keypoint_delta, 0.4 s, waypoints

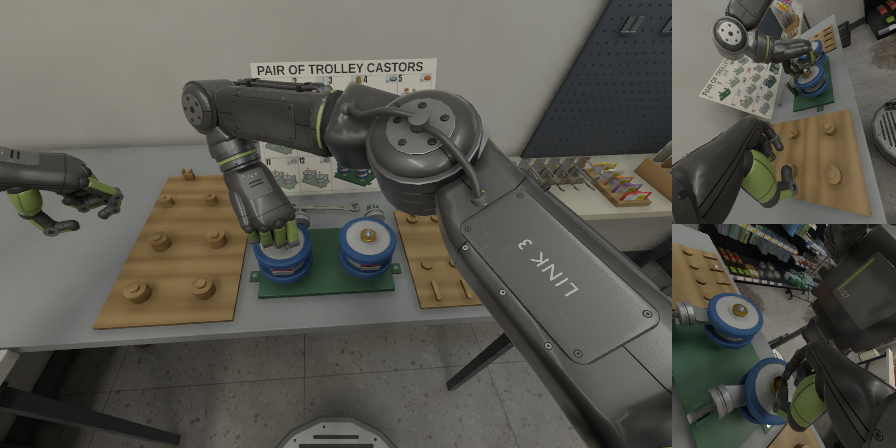R -92 379 304, 0 100 0, 59 0 -81, 2, tips 18 34 106, 19 58 108, 6 43 67, -9 40 59, -21 39 54. L -365 322 288, 0 100 1, -83 1 -56, 13, tips 18 -27 106, 17 -67 107, 6 -44 75, -10 -40 66, -22 -39 59. Base. Head 0 48. Camera 489, 0 74 67, 100 0 0

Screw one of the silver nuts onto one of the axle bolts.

R499501500508500499491500501t501505498i501493496m500501496r499502496l500501499 L500500500496500498504500503t500500500i500500500m500500500r500500500l500500500 B500500500 E501499
